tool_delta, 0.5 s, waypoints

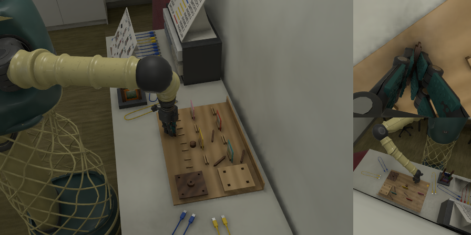R -88 1221 1169, 1 100 0, 65 0 76, 8. Base. Camera 2068, -3 70 72, 100 5 0

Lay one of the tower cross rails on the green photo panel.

R500499450500500499492 B500500500
